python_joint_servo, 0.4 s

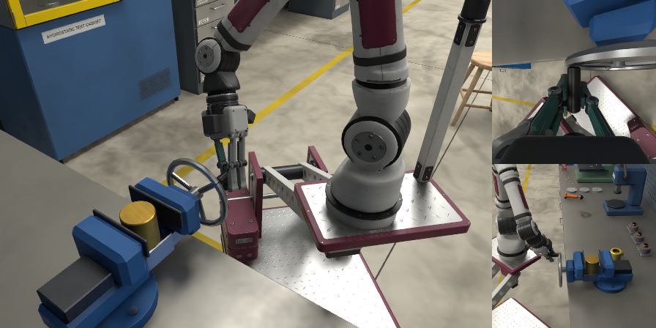R joints 128 7 19 136 32 55 -83, 314 -300 976, 51 2 -86, -65 -65 -40, 15. Torso joints 355. Camera 959 -384 1491, -80 14 -59, 17 98 0
arm.servo_j([2.243, 0.114, 0.328, 2.369, 0.565, 0.963, -1.448])
arm.gripper.move(0.015)
torso.move(0.355)

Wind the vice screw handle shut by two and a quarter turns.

arm.servo_j([2.249, 0.221, 0.269, 2.106, 0.469, 1.127, -1.384])
arm.gripper.move(0.000)
